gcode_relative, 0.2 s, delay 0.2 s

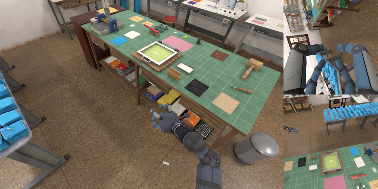R 456 -364 1126, 85 -25 -47, -12 78 -62, 50, tips 0 -34 146, 32 0 146, 0 32 146, -32 0 146. Base. Head -44 51. Camera 255 -53 1725, 45 -44 -78, -70 -72 0

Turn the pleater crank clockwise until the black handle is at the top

G91 G1 X0.0 Y0.0 Z0.0 A0.0 B0.0 C0.0 S54.6
M100 (base) 9.3 -5.2 0.0
